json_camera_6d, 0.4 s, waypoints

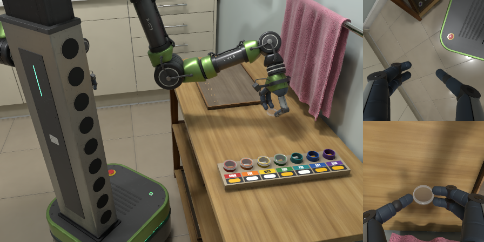R 316 -30 1227, 1 82 58, -35 -54 77, 33, tips 0 -27 130, 12 23 131, -12 23 131. L -438 -138 1660, 18 61 77, -42 76 -50, 49, tips 0 34 146, 12 -33 147, -12 -33 147. Base. Camera 1482, -3 -83 -55
{"right": {"position": [0.316, -0.030, 1.227], "rotation": [-0.938, 0.211, -0.275, -0.346, -0.539, 0.768], "gripper": 0.033, "thumb": [0.000, -0.027, 0.130], "index": [0.012, 0.023, 0.131], "middle": [-0.012, 0.023, 0.131]}, "left": {"position": [-0.438, -0.138, 1.660], "rotation": [0.891, 0.233, -0.390, -0.418, 0.759, -0.500], "gripper": 0.049, "thumb": [0.000, 0.034, 0.146], "index": [0.012, -0.033, 0.147], "middle": [-0.012, -0.033, 0.147]}, "base": [0.000, 0.000, 0.000]}

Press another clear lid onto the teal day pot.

{"right": {"position": [0.334, 0.036, 1.126], "rotation": [-0.950, 0.191, -0.249, -0.313, -0.539, 0.782], "gripper": 0.032, "thumb": [0.000, -0.026, 0.130], "index": [0.012, 0.024, 0.131], "middle": [-0.012, 0.023, 0.131]}, "left": {"position": [-0.438, -0.138, 1.660], "rotation": [0.891, 0.233, -0.391, -0.417, 0.759, -0.500], "gripper": 0.049, "thumb": [0.000, 0.034, 0.146], "index": [0.012, -0.033, 0.147], "middle": [-0.012, -0.033, 0.147]}, "base": [0.000, 0.000, 0.000]}
